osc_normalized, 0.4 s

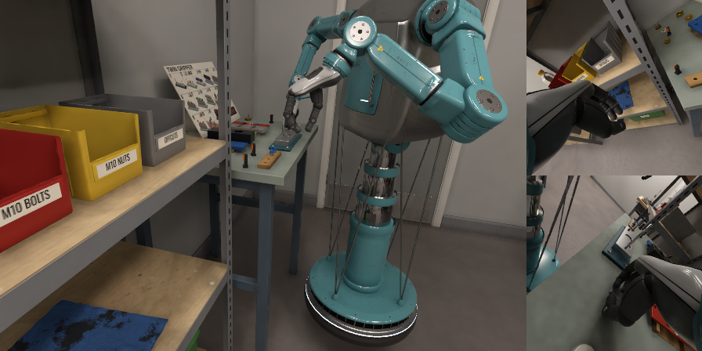R 234 -349 851, 0 0 -100, 59 81 0, 7, tips 18 31 106, 18 63 108, 6 44 74. L 446 287 1031, -1 -1 -100, -99 10 0, 12, tips 15 -34 124, 24 -60 125, 6 -60 125. Base. Camera 740 991 1210, -26 -89 -37, -96 26 3

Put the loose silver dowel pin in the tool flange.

[0.002, 0.000, -0.017, 0.000, 0.000, 0.000, 0.83, 0.000, 0.000, 0.000, 0.000, 0.000, 0.000, 0.000, 0.000, 0.000, 0.000, 0.000, 0.000, 0.000, 0.000, 0.000, 0.76, 0.000, 0.000, 0.000, 0.000, 0.000, 0.000, 0.000, 0.000, 0.000, 0.000, 0.000, 0.000]
